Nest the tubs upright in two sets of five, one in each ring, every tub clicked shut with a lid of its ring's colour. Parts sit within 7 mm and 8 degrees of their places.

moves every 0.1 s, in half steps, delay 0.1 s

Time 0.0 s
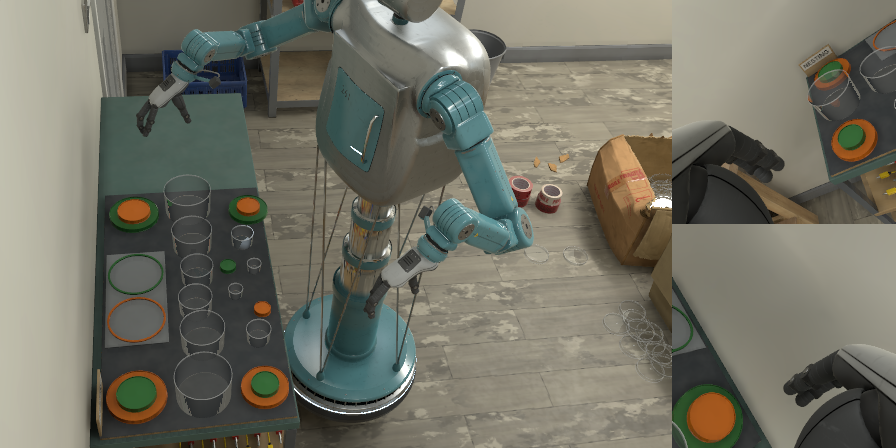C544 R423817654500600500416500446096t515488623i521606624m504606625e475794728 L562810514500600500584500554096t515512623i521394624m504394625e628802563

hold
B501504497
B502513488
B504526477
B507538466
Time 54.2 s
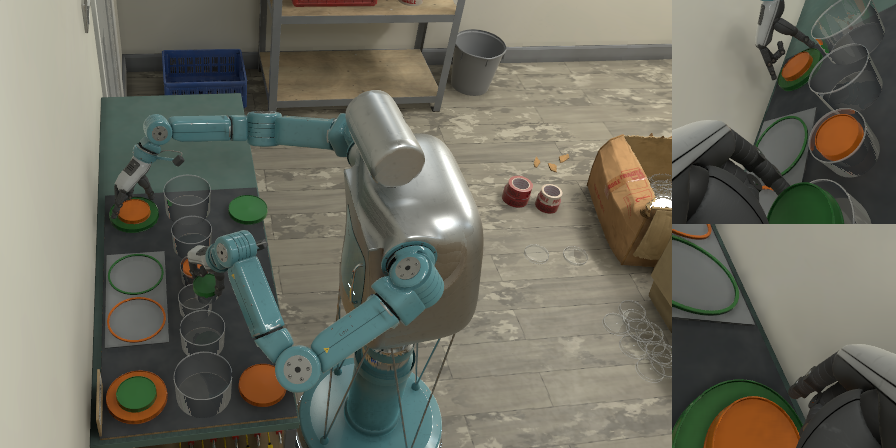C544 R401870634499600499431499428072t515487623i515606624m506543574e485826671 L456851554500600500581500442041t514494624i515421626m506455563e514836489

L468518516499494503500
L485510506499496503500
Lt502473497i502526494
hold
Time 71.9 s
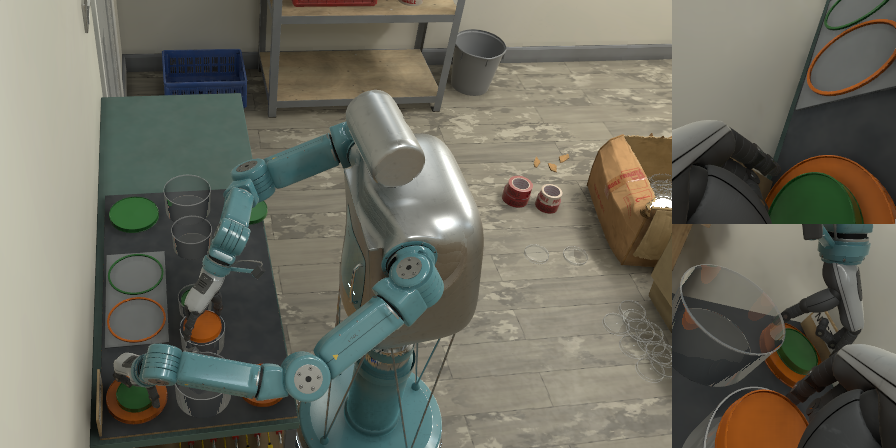C544 R461860530500600500437500422056t515499625i515596626m506544563e481829621 L429870491499600500583501444071t515512623i515396624m506457574e518831478

R500482500t500499500i500502500
R500472500t500498500i500502500e493480500
R500478500t500495500i500504500m500500501
Rt500491499i500506499m500499505
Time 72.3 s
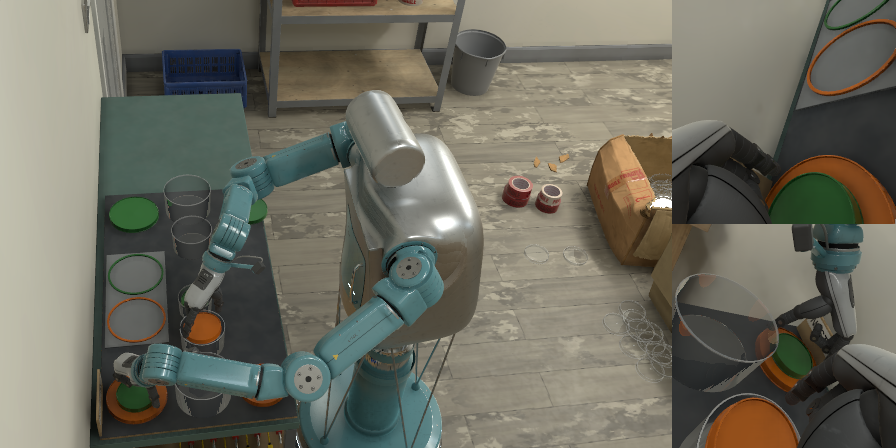C544 R461856530500600499437499422062t515496624i515600625m506544563e480826621 L429870491499600501583501444071t515512623i515396624m506457574e518831478

Rm500500506
Rm500500506
Ri501501500m500500506
hold
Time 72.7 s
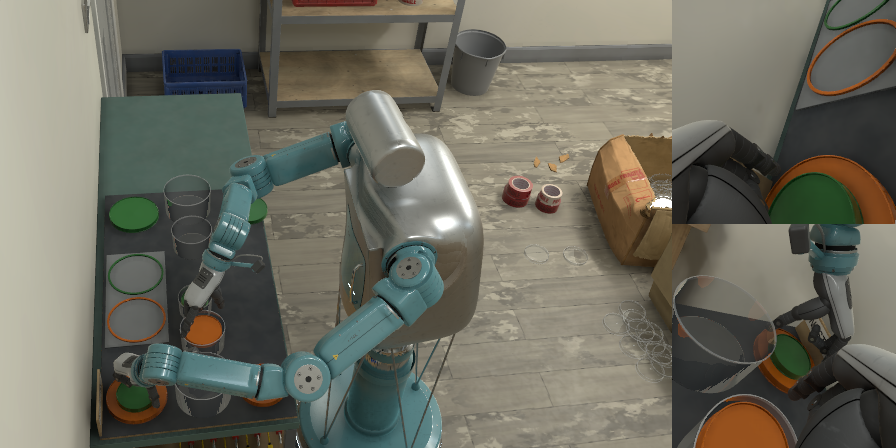C544 R461856531500600500437500422071t515489623i515604624m506544571e480826621 L429870491499600500583501444071t515512623i515396624m506457574e518831478

Ri500501500m500500503
Rt501497499i501505498m500501506
Rt501489495i502513494m498511524
Rt500482489i504521487m497546540
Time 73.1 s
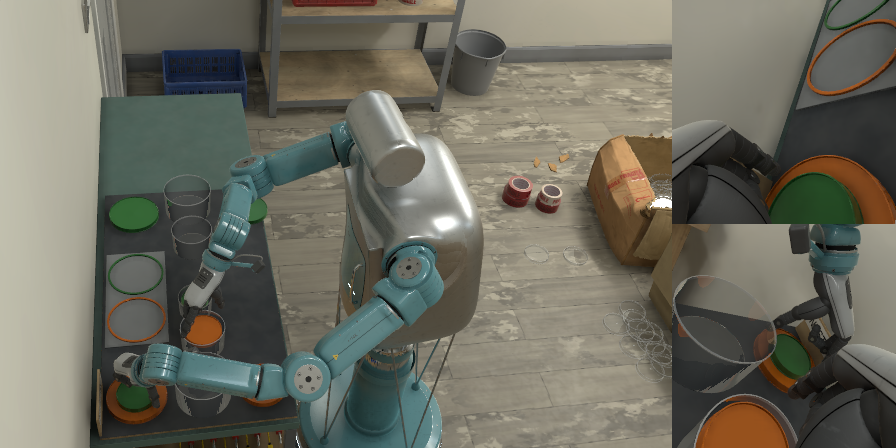C544 R461856531500600500437500422077t515485622i516608623m506545583e480826621 L429870491499600500583501444071t515512623i515396624m506457574e518831478

Rt500480487i505520486m498577529
Rt499486489i504513489m499573507
Rt500493494i502507493m501544493
Rt500497496m501516494
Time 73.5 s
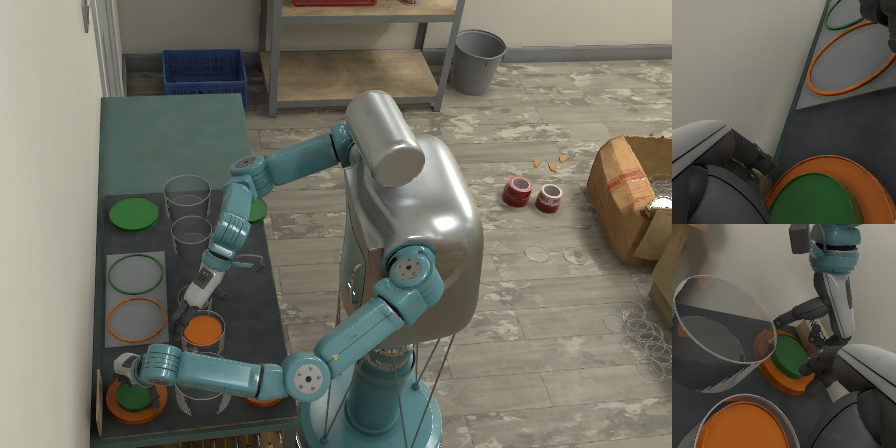C544 R461856531500600500437500422096t515465608i521628609m503626610e480826621 L429870491499600500583501444071t515512623i515396624m506457574e518831478

hold
hold
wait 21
R498490513 L499514503t500492502i500504501
R495476528 L499528503t501486501i500509501
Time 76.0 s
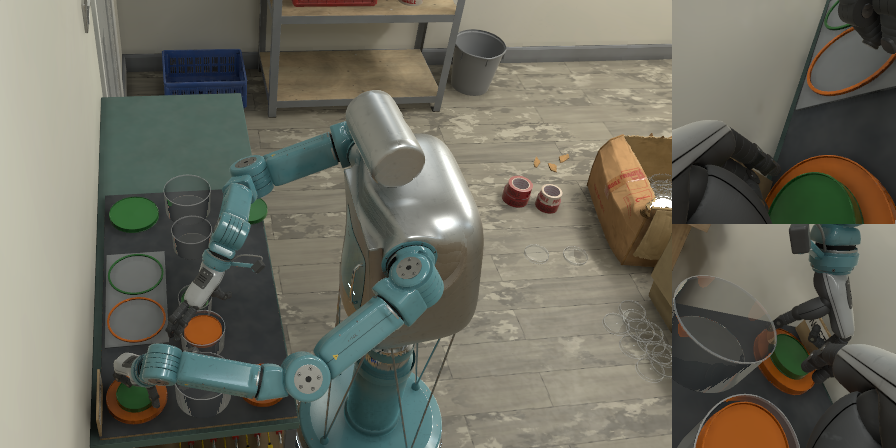C544 R461856531500600500437500422096t515464606i521629607m504630609e480826621 L429870491499600501583501444071t515512623i515396624m506457574e518832479

R490454554500504500500 L499524503t500485501i500512500
R486442575 Lt500495500i500509499
R485444590500504500500 Lt500495501i500502501
R483458595500506500500 Lt500484502i500512504m500500497
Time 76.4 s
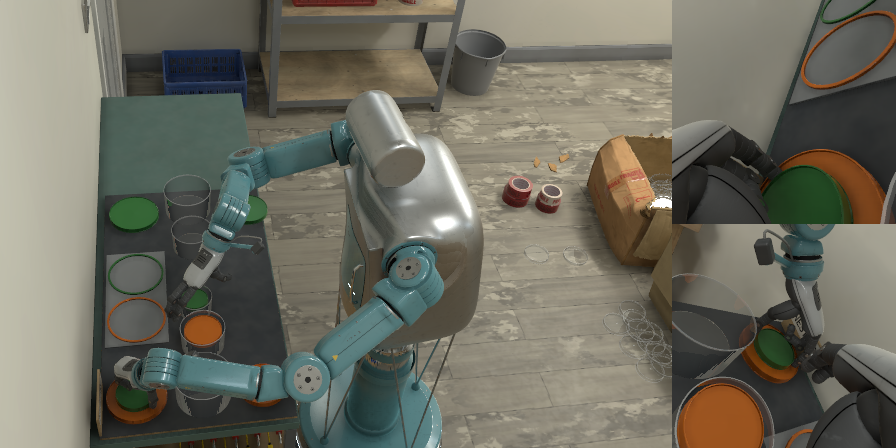C544 R459846543500600499436499423096t515464606i521629607m504630609e477823633 L429874492499600500583501444057t515503624i515405624m506457574e518833479

R483476598502506499500 Lt501474501i501523503
R484492600502506499500 Lt501473501i501527502m500500497
R482500601502506499500e509500592 L500494500t501473500i501527501m500500497
R482500601 L502480503m500500497
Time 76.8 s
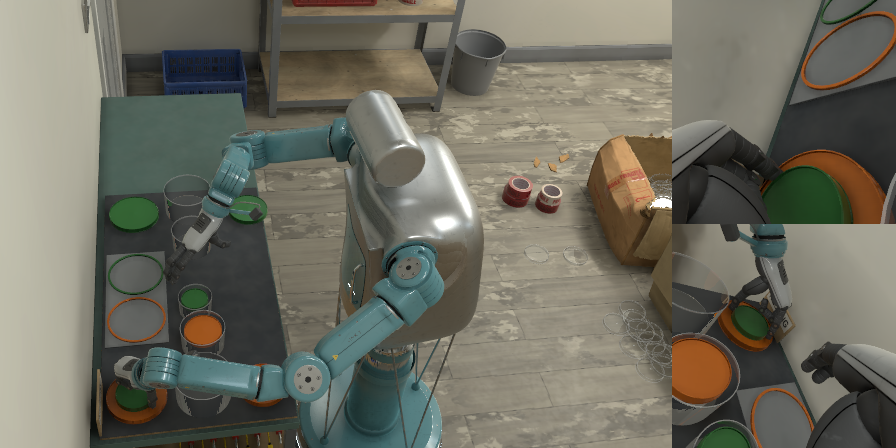C544 R456842561499600499433499426096t515464606i521629607m504630609e477824646 L429874492499600501583501444055t515501625i515405627m506456571e518833479

R483500598502504499500 L506456518m500500497
R484500597502506499500 L512440537t501472499m500500497
R483500598500506500500 L521438560
R483500598500506500500 L529448578m500500497
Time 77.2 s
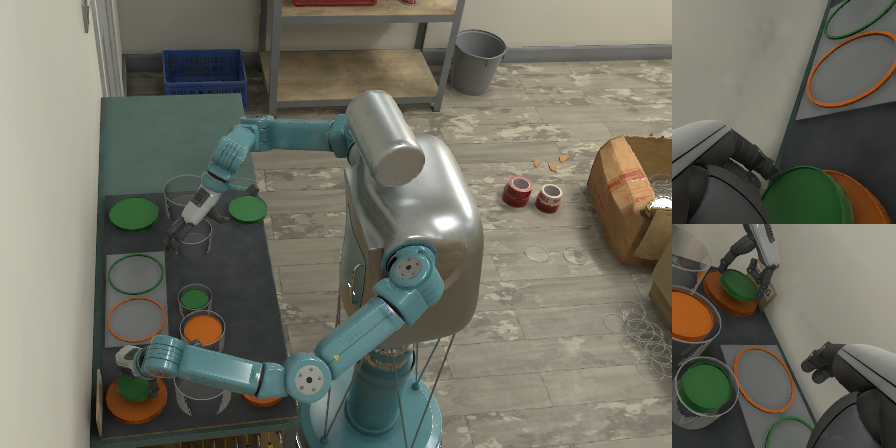C544 R452842585499600500430499429096t515464606i521629607m504630609e483824670 L431864497499600500583501444055t515500625i515405626m506456567e519831477

R484500600502506499500 L533468589e507508496
R483500598502506499500 L532486592e505512501
R483502598 L532498592m500499498
R483500598499504498500 L533500594
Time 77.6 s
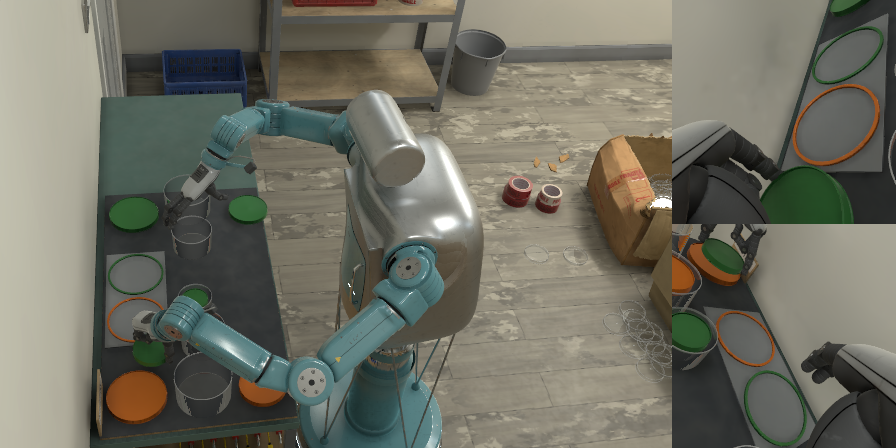C544 R448842605499600500427499432096t515464606i521629607m504630609e493822686 L438858515499600500583501445055t515500625i515405626m506456564e521834478

R483500598500506500500 L533500594
R483500598502506499500 L533500594
R483500598502506499500 L533500594
R481500599500506500500 L532500592
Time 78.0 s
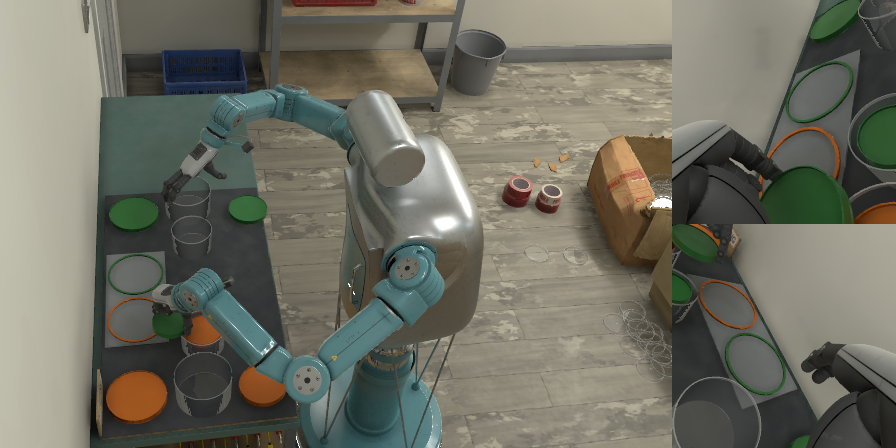C544 R445842626500600500425500434096t515464606i521629607m504630609e504818699 L445858535499600500583501444055t515500625i515405626m506455563e519837483

R484500600500506500500 L532500588
R484500600500506500500 L530500580
R483500598500506500500 L521502560
R482500596500506500500 L513504539
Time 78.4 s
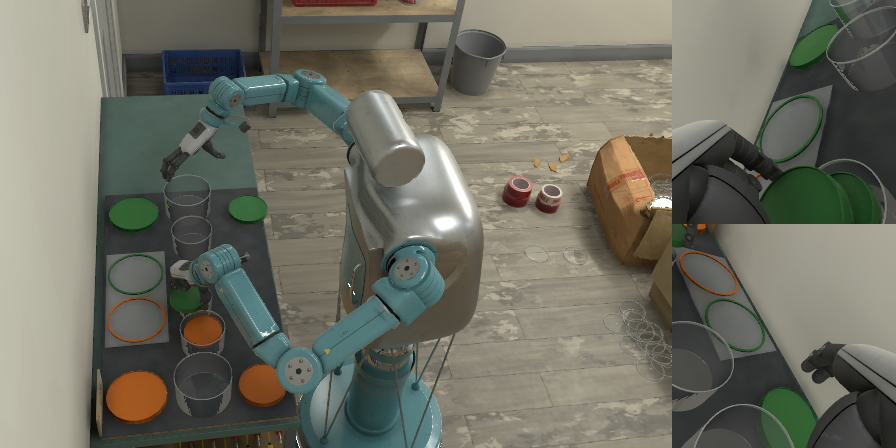C544 R442842647500600499422499437096t515464606i521629607m504630609e515812707 L451858553499600500583501444055t515500625i515405626m506455563e516840490

R484502592502506499500 L506502518
R486500584
R490500563500504500500 L500500500
R493500541
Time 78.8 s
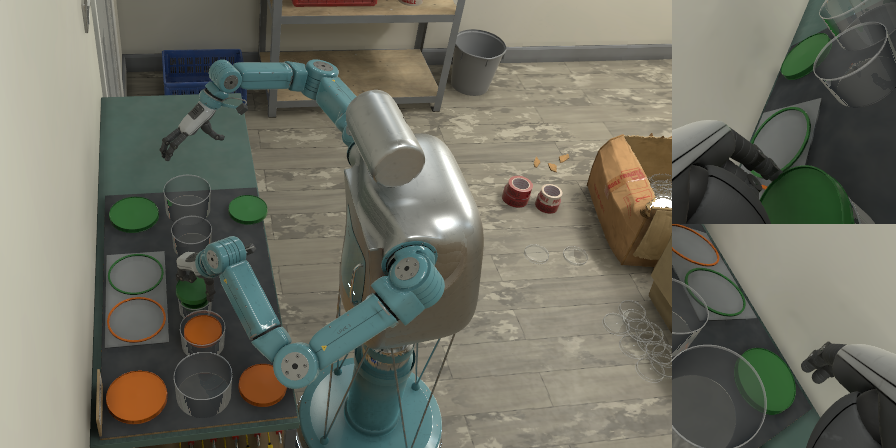C544 R439842665500600500420500440096t515464606i521629607m504630609e521808710 L453859556499600500583501444055t515500625i515405626m506455563e515840491

R497500518
R499500505
hold
hold
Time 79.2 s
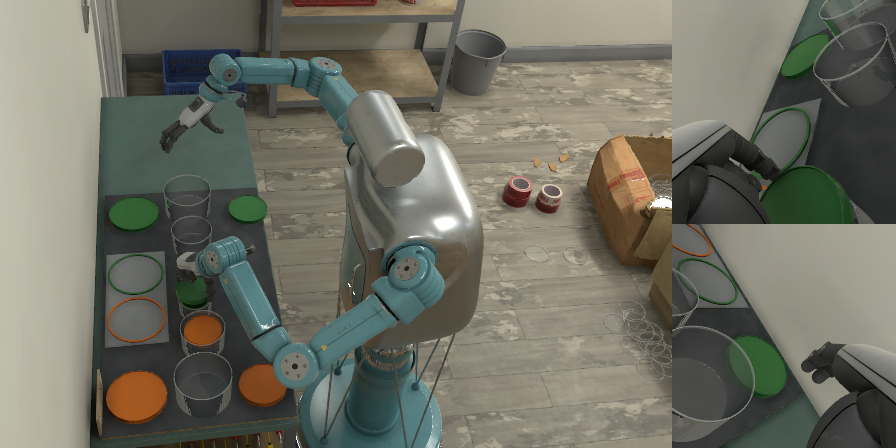C544 R438842669500600499419500441096t515464606i521629607m504630609e522808710 L453859556499600501583501444055t515500625i515405626m506455563e515840491

L501506497
L502512496
L502516496
L501518497
L500516500
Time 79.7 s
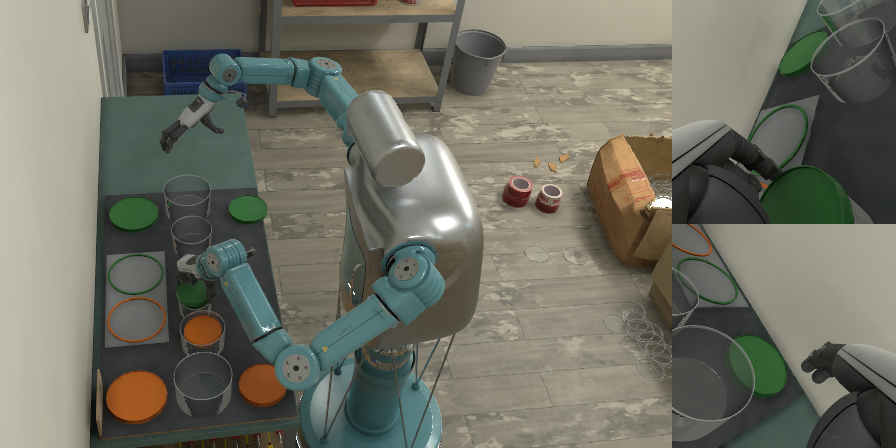C544 R438842669500600500419500441096t515464606i521629607m504630609e522808710 L453861555499600501583501444055t515500625i515405626m506455563e516842491

L500514500
L500514500
L500516500
L500516500
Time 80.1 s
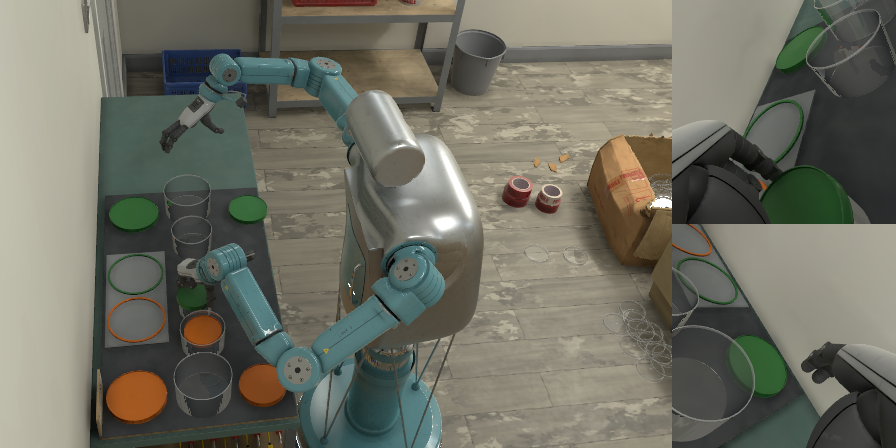C544 R438842669500600500419500441096t515464606i521629607m504630609e522808710 L453864555499600501583501444055t515500625i515405626m506455563e517843491

L500514500
hold
hold
hold
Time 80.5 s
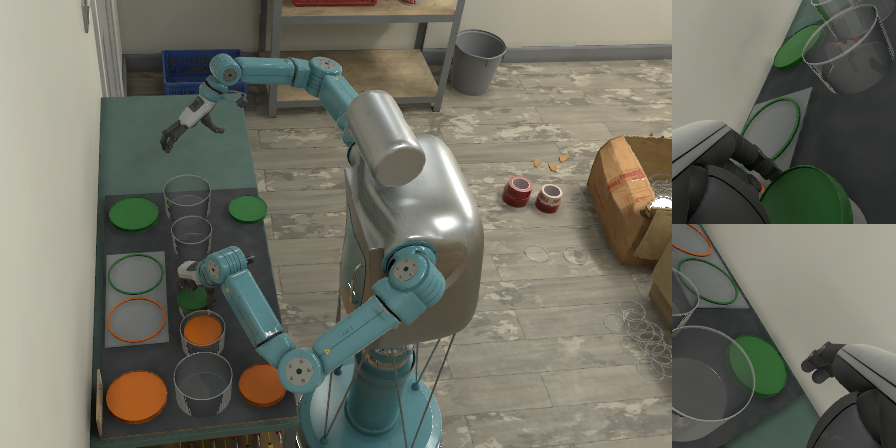C544 R438842669500600499419500441096t515464606i521629607m504630609e522808710 L453866556499600501583501444055t515501625i515405626m506455563e518844491

L498500508
L496490521
L493470541500502500500
L490450559501504502500
L486440573500504500500
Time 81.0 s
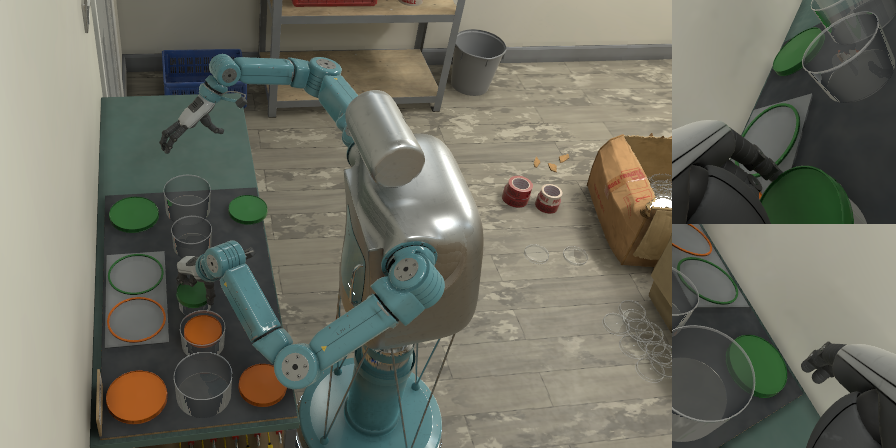C544 R438842669500600500419500441096t515464606i521629607m504630609e522808710 L452862561499600500583501444055t515501624i515405626m506455563e513841497

L486438580500504500500
L486444584
L486454584500504500500
L486468584500504500500e473456564
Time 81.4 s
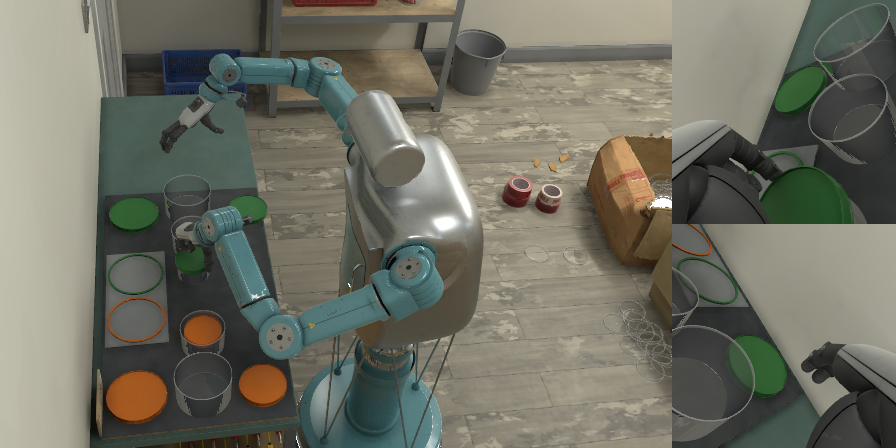C544 R438842669500600500419500441096t515464606i521629607m504630609e522808710 L449850578499600501581501442055t515501624i515405626m506455563e504832511

L486482584501504502500e475448553
L486494584501504502500e478444550
L485498582501504502500e482444552
L486502575501504502500e488448551
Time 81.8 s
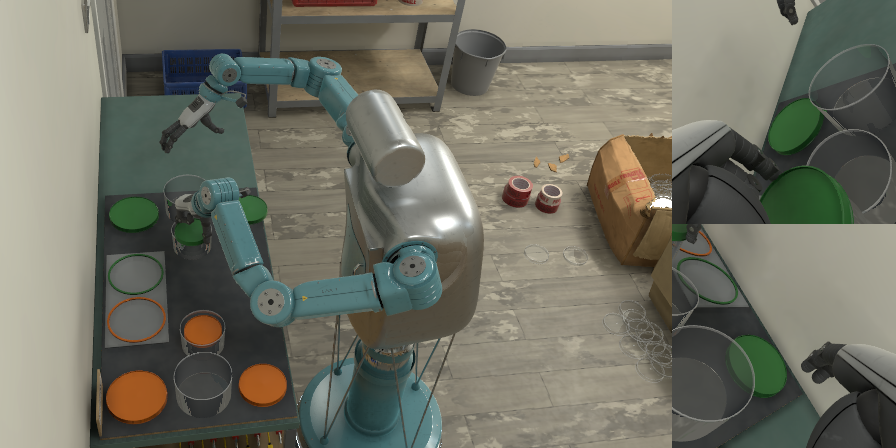C544 R438842669500600500419500441096t515464606i521629607m504630609e522808710 L446847596499600500579500439055t515501624i515405626m506455563e500821523

L487502565e493452548
L492504546501502502500e496466537
L495504528e499482522
L496504514e499492510
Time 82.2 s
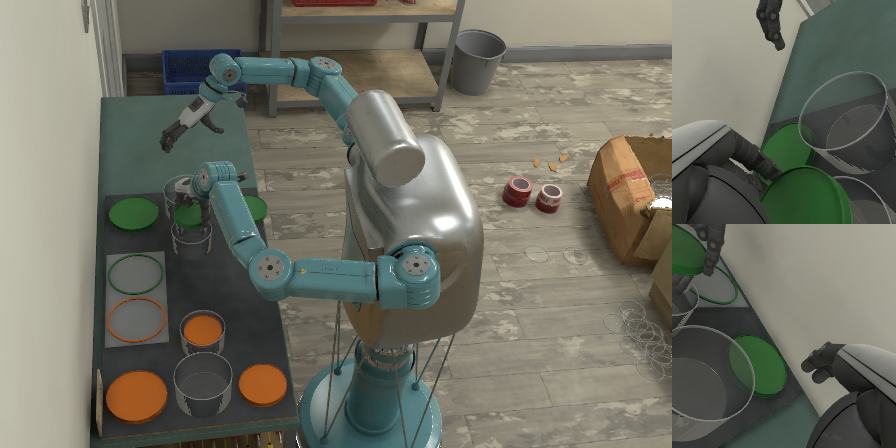C544 R438842669500600500419500441096t515464606i521629607m504630609e522808710 L444847608499600500578501437055t515501624i515405626m506455563e499813531

hold
hold
R500500500
hold
L499504498
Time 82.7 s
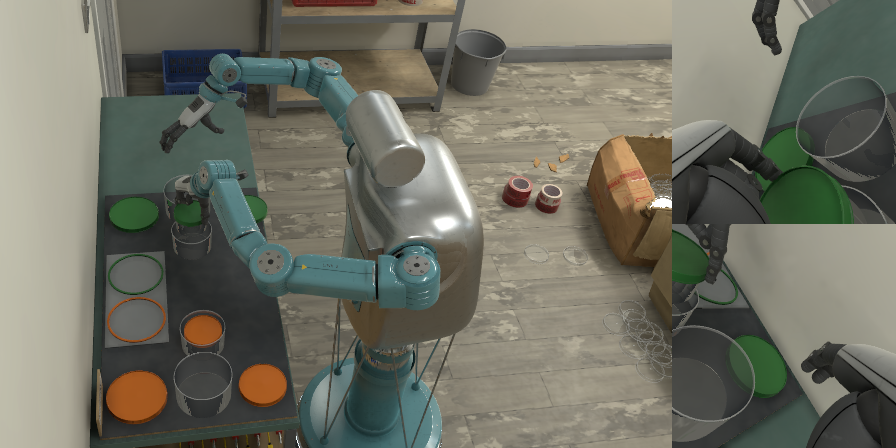C544 R438842669500600500419500441096t515464606i521629607m504630609e522808710 L444848609498600500578501437055t515501624i515405626m506455563e499813532

L499510498501500497500
L500520500e499498498
L500532500e499494494
L499540498e499496494
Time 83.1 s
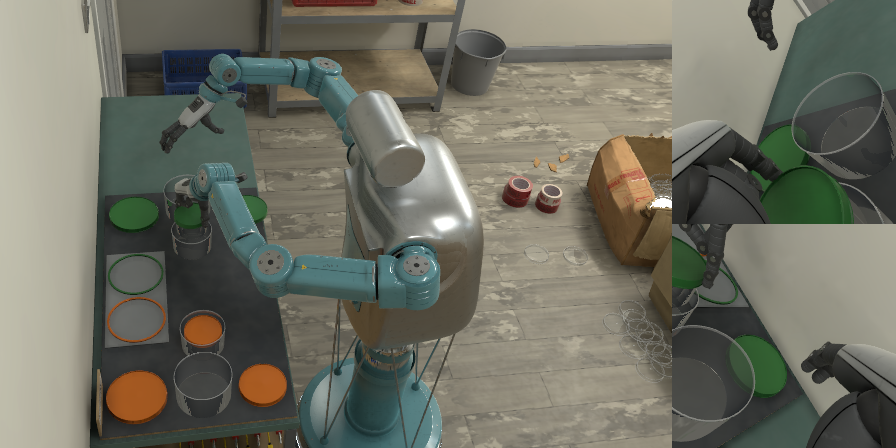C544 R438842669500600499419500441096t515464606i521629607m504630609e522808710 L444852609500600500578501437055t515501624i515405626m506455563e499813531

L500542500e500500496
L500538500e497498499
L500528500e499498498
L500516500e499498498
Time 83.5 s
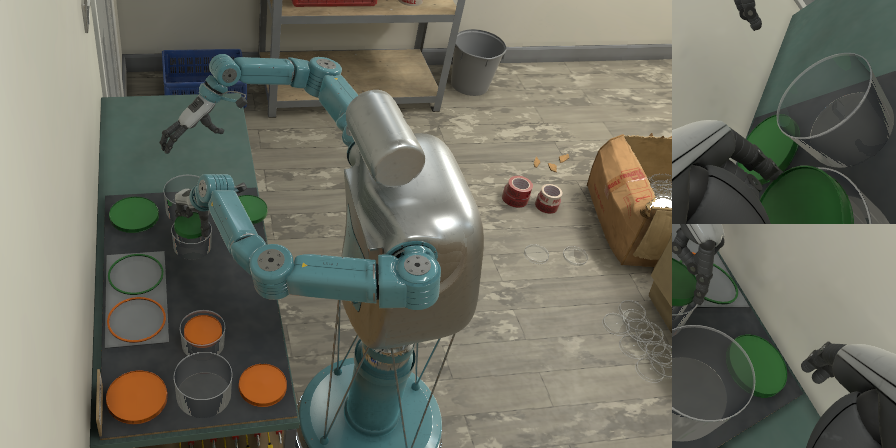C544 R438842669500600500419500441096t515464606i521629607m504630609e522808710 L444859609500600501578501437055t515501624i515405626m506455563e499813530

hold
hold
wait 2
Lt500479500i501519501
L500498500t500493501i500507501
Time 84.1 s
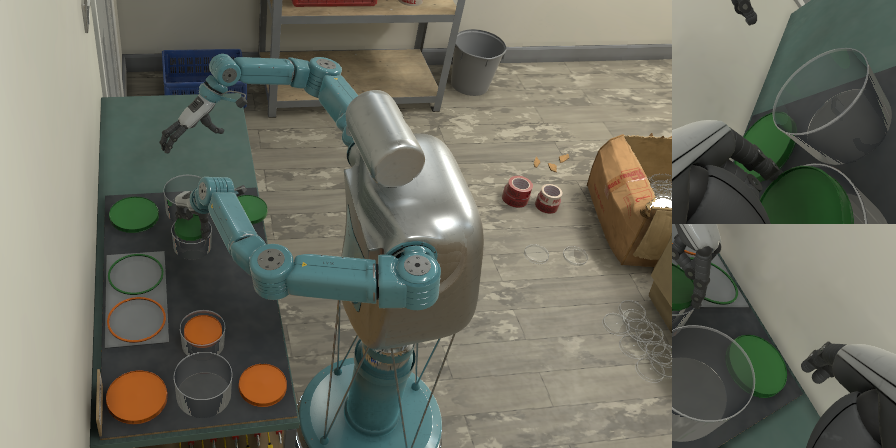C544 R438842669500600500419500441096t515464606i521629607m504630609e522808710 L444860609500600501578501437055t515501624i515405626m506455563e499812530

Lt500501500i500499500
L500494500t500501500
L500484500t500501500i500499500
L500474500t500502500i500499500
